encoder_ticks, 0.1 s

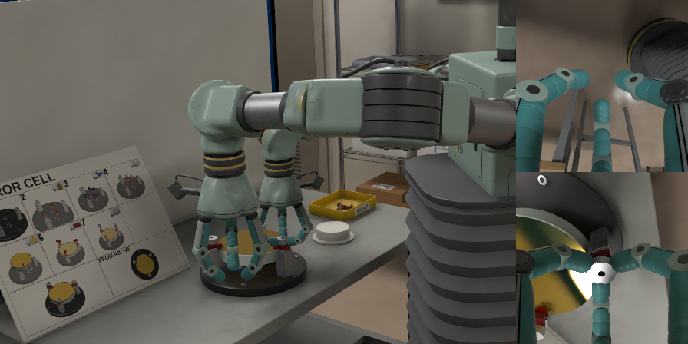R joints 74 34 -77 114 -143 122 128, 443 -131 89, 0 0 -100, 5 100 0, 20, tips 0 -18 131, 15 9 132, -16 8 132. L joints 112 42 -112 92 -105 100 -75, 534 264 210, 0 0 -100, 0 -100 0, 29, tips 0 23 146, 20 -11 147, -19 -11 147. Torso joints 431. Base. Camera 491 1294 647, 0 -96 -27, -100 2 -6
2885,2432,1170,3340,416,3435,3509,20,0,-18,131,15,9,132,-16,8,132,3322,2526,775,3090,858,3184,1191,29,0,23,146,20,-11,147,-19,-11,147,431,0,0,2048

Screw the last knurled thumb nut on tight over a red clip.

2855,2425,1210,3342,370,3486,3707,20,0,-20,131,16,9,132,-17,8,132,3323,2527,775,3090,857,3184,1192,30,0,23,146,20,-11,147,-20,-11,147,431,0,0,2048
